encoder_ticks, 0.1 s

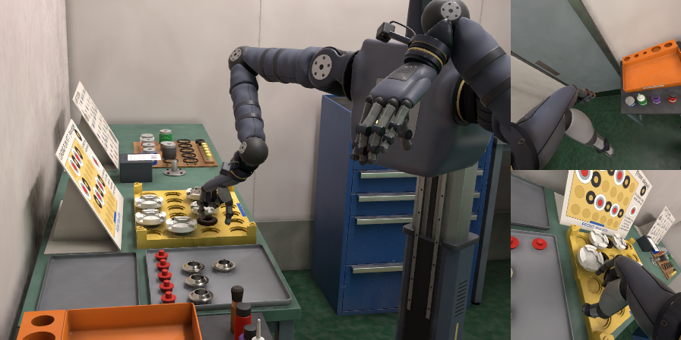R joints 17 90 -71 135 18 -83 142, 263 -444 903, 0 0 -100, 32 -95 0, 43, tips 15 7 124, 15 86 125, 6 44 74, -10 41 66, -21 39 59. L joints 71 50 -31 124 67 -115 51, 467 250 1272, 0 0 -100, -100 0 0, 96, tips 15 12 123, 21 -106 124, 4 -106 125, -13 -107 122, -28 -104 102. Torso joints 805. Base. Camera 1276 875 1524, -63 -72 -28, -76 65 3
2237,3071,1237,3585,2253,1109,3662,43,15,7,124,15,86,125,6,44,74,-10,41,66,-21,39,59,2856,2619,1700,3456,2810,736,2623,96,15,12,123,21,-106,124,4,-106,125,-13,-107,122,-28,-104,102,805,0,0,2048

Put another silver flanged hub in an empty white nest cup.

2258,2961,1259,3589,2242,1005,3610,43,15,8,124,15,87,125,6,44,74,-10,41,66,-21,39,59,2856,2619,1700,3456,2810,737,2622,96,15,12,123,21,-106,124,4,-106,125,-13,-107,122,-28,-104,102,805,0,0,2048
